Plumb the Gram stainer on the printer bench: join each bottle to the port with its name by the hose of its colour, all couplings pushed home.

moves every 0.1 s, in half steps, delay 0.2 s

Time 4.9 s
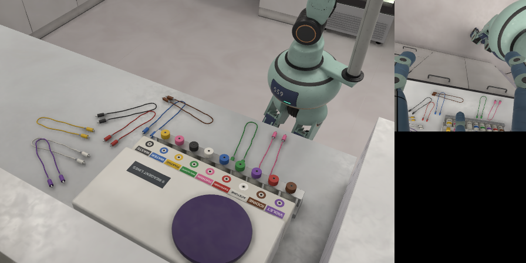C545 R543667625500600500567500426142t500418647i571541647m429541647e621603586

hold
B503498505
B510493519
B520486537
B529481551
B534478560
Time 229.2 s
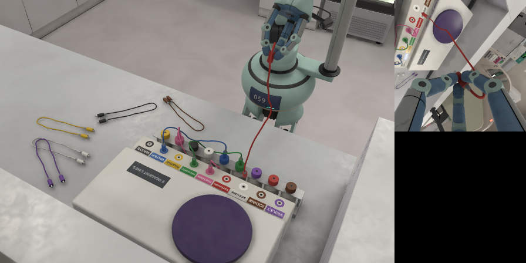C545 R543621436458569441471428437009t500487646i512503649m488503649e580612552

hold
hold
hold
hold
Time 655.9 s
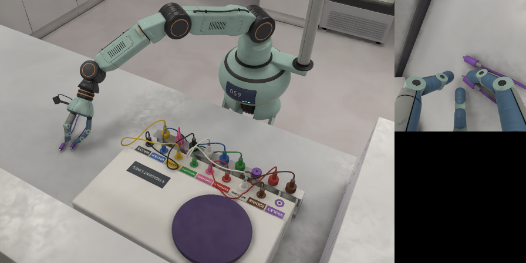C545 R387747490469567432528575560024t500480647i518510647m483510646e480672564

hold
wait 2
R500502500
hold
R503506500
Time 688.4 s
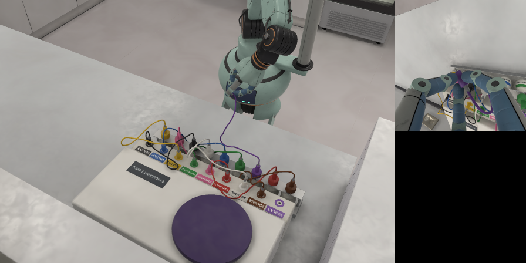C545 R529694492455587517529532410010t500486647i513504647m488503649e557611564

R512432473467504502500
R511436469466506500500
R509440465466506500500
R506444459467508499500
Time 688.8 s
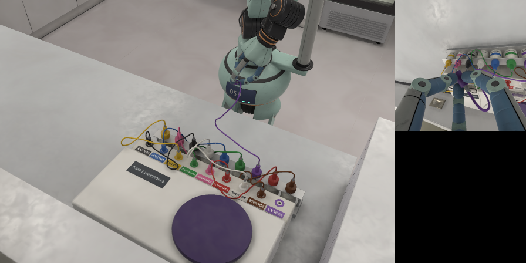C545 R531678487453588496526510404010t500486647i513504647m488503649e558607574

R505446452467508499500
R502450446467508496500
R501454439467510496500
R499460435467512496500
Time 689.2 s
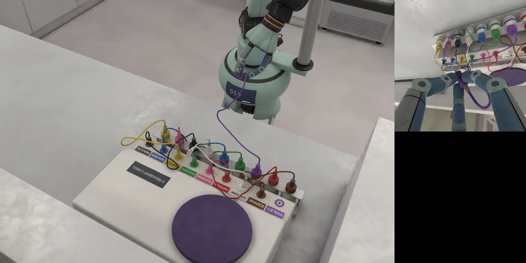C545 R533665477453585477520485403010t500486647i513504647m488503649e558606578

R500466428467512496500
R502474424469510495500
R503482422470510493500
R507494418472510495500
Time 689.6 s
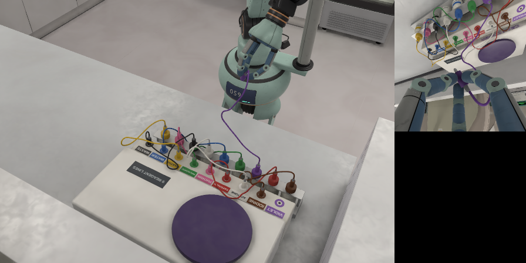C545 R533656462453579461511461408010t500486647i513504647m488503649e558607573

R513506418476508493500
R519520418479506493500
R520532422482504493500
R522542426486502495500
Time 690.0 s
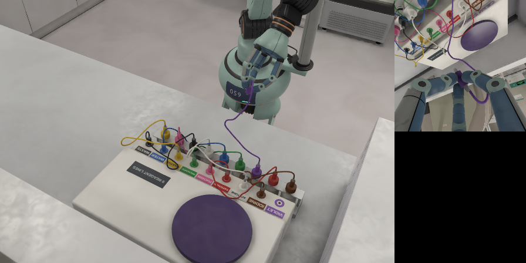C545 R535654444454573450501444417010t500486647i513504647m488503649e559611562

R523548430489502495500
R526554433490502493500
R529554439491500494500
R532556444491500494500
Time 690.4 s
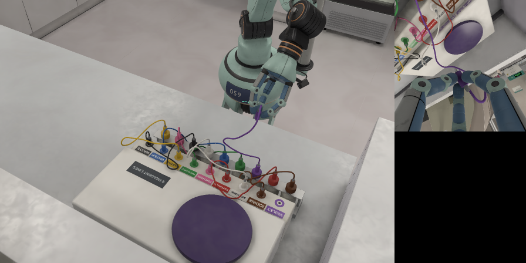C545 R540662427456570444495435424010t500486647i513504647m488503649e561619549

R535558450491500494500
R542562457493498493500
R546566467496496493500
R542570477500496494500
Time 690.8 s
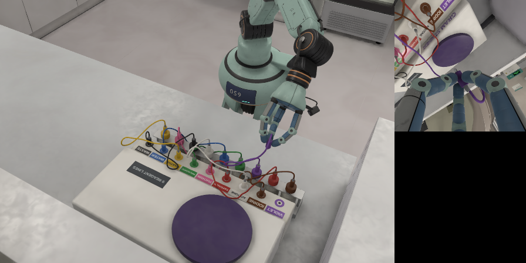C545 R547675415458568440492431428010t500486647i513504647m488503649e564628539

R538570484503498494500
R531570491504498496500
R521564495506498497500
R510552498506498500500
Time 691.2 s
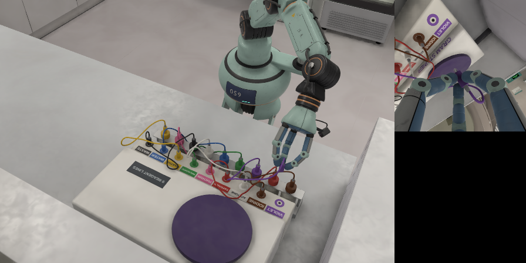C545 R556690409463570439489432428010t500486647i513504647m488503649e567635532

R504534499
R501518499503500500500
hold
hold
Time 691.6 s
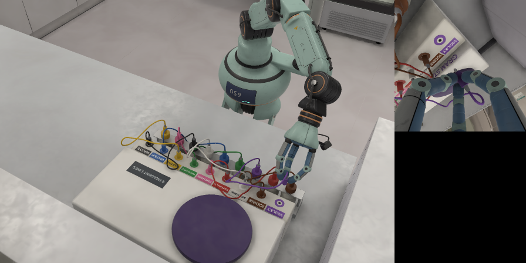C545 R559701408464572441490434425010t500486647i513504647m488503649e569639529

hold
R499506501496500501500
R500516500492498500500
R500524500492498500500
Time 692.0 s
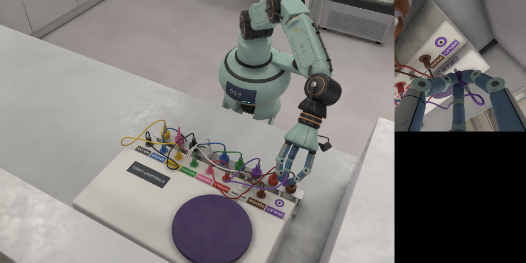C545 R559702408464573442490435425010t500486647i513504647m488503649e569639529

R497530500492498500500
R499534499492498500500
R500534500
R501532501
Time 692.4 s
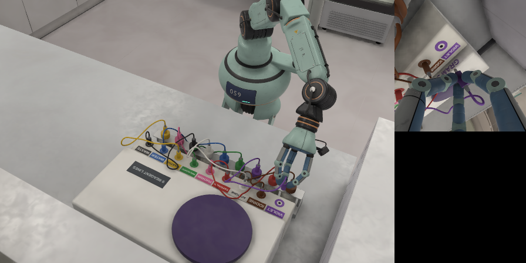C545 R559707408464569437491430429010t500486647i513504647m488503649e568638529

R500532503
R500530500
R500526500
R500520500
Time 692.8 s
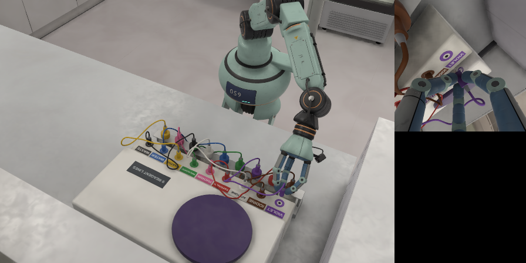C545 R559714408464567435491429430010t500486647i513504647m488503649e568640528

R499514501
hold
hold
hold
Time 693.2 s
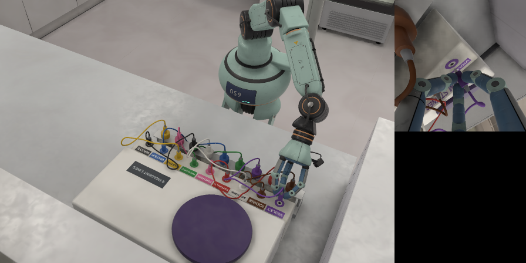C545 R559719408464568435491429430010t500486647i513504647m488503649e568641527

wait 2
R501502499499500501500
R503504497
R503508497499500501500
R501508499
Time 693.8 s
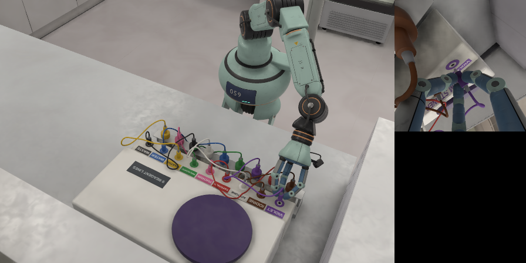C545 R559719408464567435492428431010t500486647i513504647m488503649e568641527

hold
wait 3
R501502501
hold
R501504501
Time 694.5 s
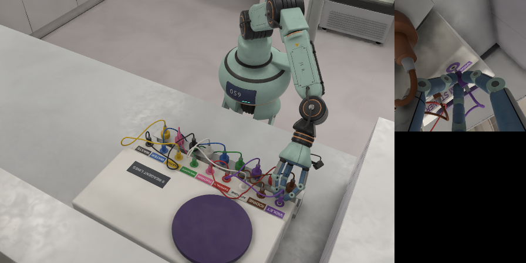C545 R559720408464567435492428431010t500486647i513504647m488503649e569642526

R501504499
R501504499
R500504500
R500504500
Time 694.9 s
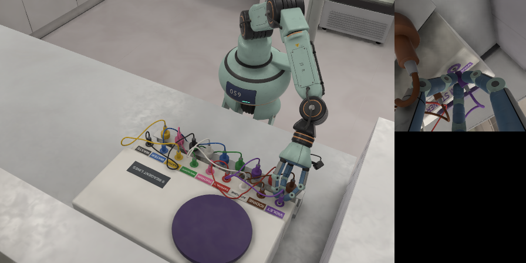C545 R559721408464567435492428431010t500486647i513504647m488503649e569642526

R501506499
hold
R499506499
hold
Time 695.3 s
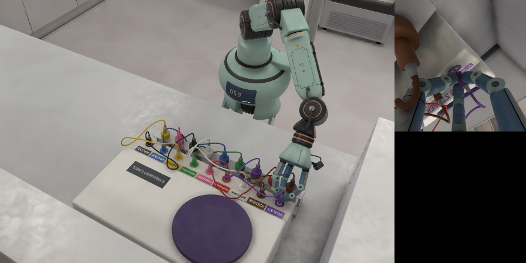C545 R560722408464567435492428431010t500486647i513504647m488503649e569643526

R499506499
R500506500
R500508500
hold
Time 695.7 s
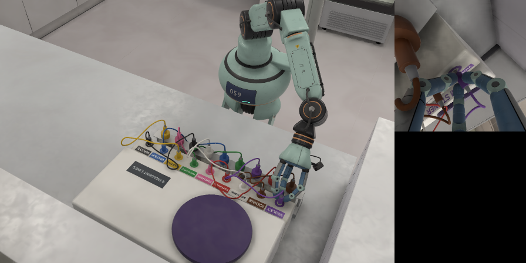C545 R559722408464567435492428431010t500486647i512505647m488504649e569643526

R499508499
R499508499
R499510499
R499500499
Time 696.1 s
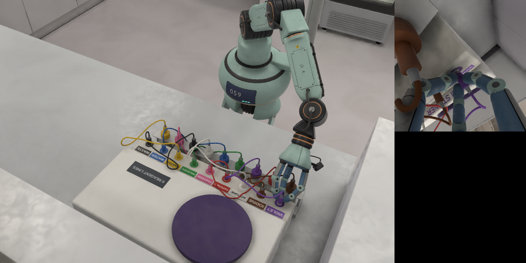C545 R560722408464567435492428431010t500486647i512506647m488504649e569643526

hold
hold
hold
hold
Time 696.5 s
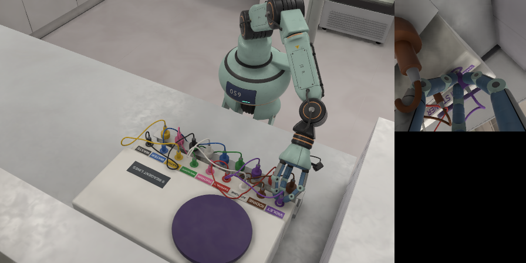C545 R560722408464567435492428431010t500486647i512506647m488503649e569643526

hold
hold
R500502500
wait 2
R500502500
R501502501
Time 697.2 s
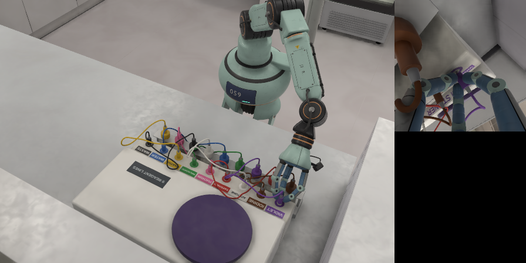C545 R559722408464567435492428431010t500486647i512506647m488503649e569643526

R501504501
hold
R500504500
R500506500
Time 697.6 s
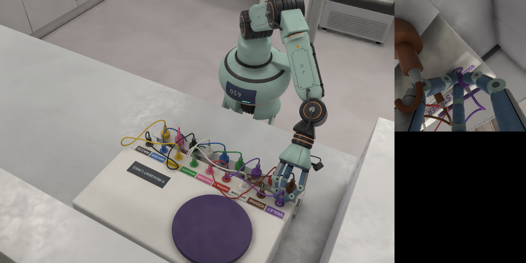C545 R560723408464567435492428431010t500486647i512506647m488503649e569643526

hold
R499508499
hold
R500500500
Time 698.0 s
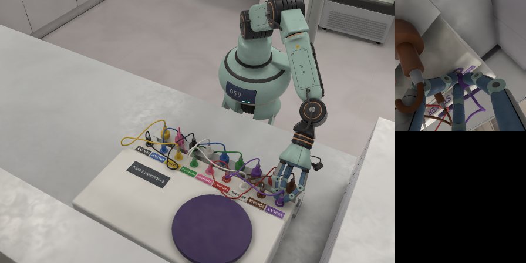C545 R560723408464567435492428431010t500487647i511507647m488503649e569643526

hold
hold
R499502499
hold
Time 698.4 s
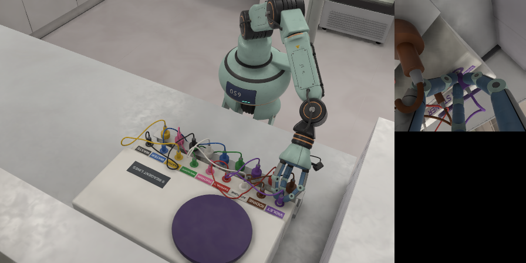C545 R560723408464567435492428431010t500487647i511507647m488503649e569643526

hold
Ri500500499m501501499
Ri506503500m494503500
Ri506503499
Ri506504500m494503500
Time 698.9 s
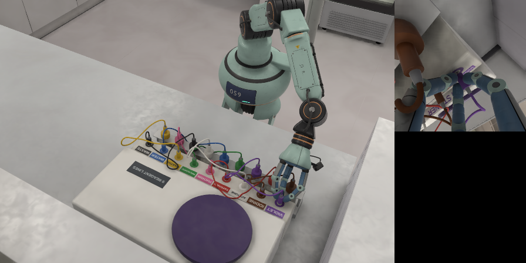C545 R560723408464567435492428431010t500487647i512507647m488503649e569643526

Ri502502500m497504500
Ri500500501m500503499
Ri499499500m501503499
Ri499499500
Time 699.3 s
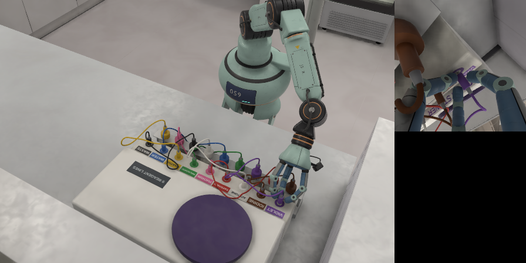C545 R560723408464567435492428431019t500487647i518510647m482506648e569643526

Rm501501499
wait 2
R497494497501500490500t500492500m499501500
R496488496505502477500t500491500
R494482494507502470500t500491500
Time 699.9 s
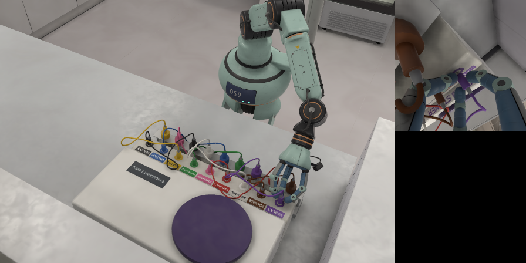C545 R560723408464567435491429431018t500486647i517510647m484509647e569643526

R496482493505500472500
R497488497504500482500t500501500
Rt500503500
hold
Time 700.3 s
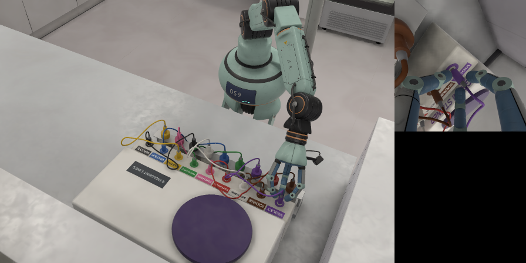C545 R559720407478576438477435428026t500477647i517510647m483510647e565642527

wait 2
Ri494497501m506497501
Ri490494497m510495497
Ri489494496m511494496
Ri488493494m512493494
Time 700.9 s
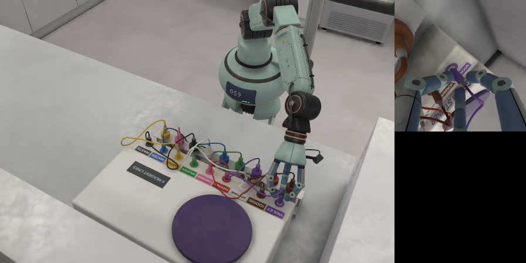C545 R559719407479576439476435428023t500480647i516509647m483509647e564641527

Ri488493493m511494494
Ri488494493m512494493
Ri488496493m512497493
hold
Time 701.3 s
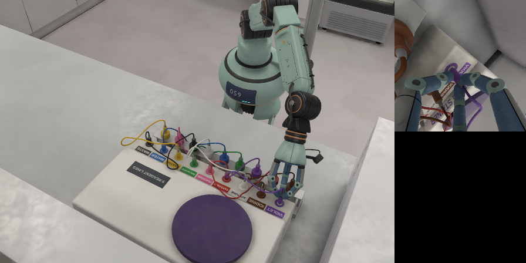C545 R559719407479576439476435428010t500480647i509503645m491503645e564641527

Ri488498494
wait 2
R500502497
hold
R499504496
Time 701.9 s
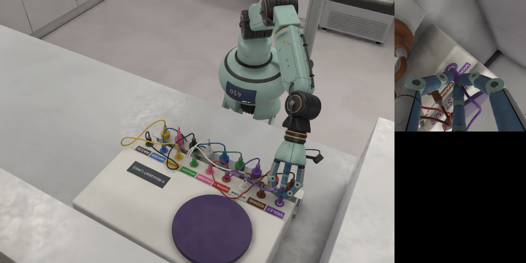C545 R559719407479576439476435428010t500480647i509502644m491502644e564641527

R499506496
R500510497
R501512499
R500514500
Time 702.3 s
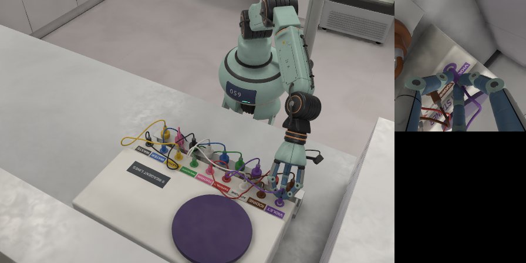C545 R559719407479576439476435428009t500480647i509502644m491502644e564642526

R499516499
R499518499
R499518499
R499520499
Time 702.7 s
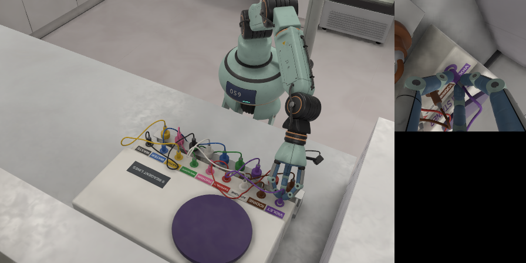C545 R559720407479576438476435428010t500480647i509504645m492503644e564642526

R500518497
R500516500
R500518500m510496495
R499518499
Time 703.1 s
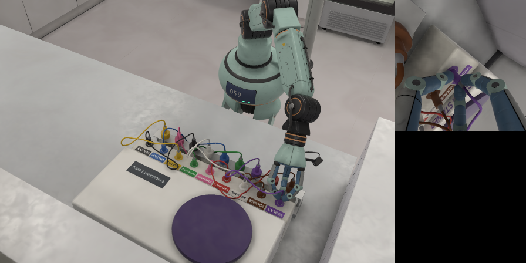C545 R559721406479576438476435428010t500480647i509505645m491504644e564643526

Ri491495495
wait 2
R499510499
R500502500
R500498500
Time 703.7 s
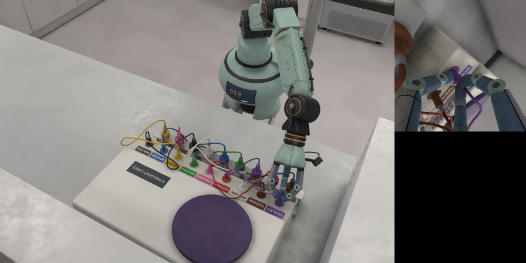C545 R559721407479576438476435428012t500480647i509506645m491506644e564643526

R500494500
R500492500
R500492500
hold
